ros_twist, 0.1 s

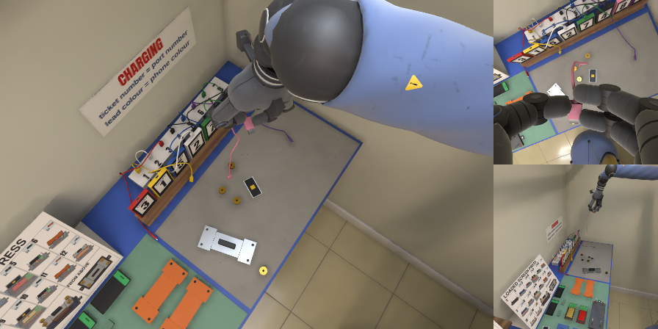R 367 -903 1342, 17 -16 -97, -96 -24 -13, 4, tips 0 -16 159, 15 6 161, -15 15 161. Base. Camera 427 -610 1880, -8 -35 -94, -98 19 1

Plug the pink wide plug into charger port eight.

twist: {linear: {x: -0.293, y: -0.173, z: -0.011}, angular: {x: -0.14, y: 0.04, z: 0.50}}
gripper: {position: 0.000}
thumb: {thumb_x: 0.000, thumb_y: 0.000, thumb_z: 0.000}
index: {index_x: 0.000, index_y: 0.000, index_z: 0.000}
middle: {middle_x: 0.000, middle_y: 0.000, middle_z: 0.000}
cmd_vel: {linear: {x: 0.000, y: 0.000}, angular: {z: 0.00}}
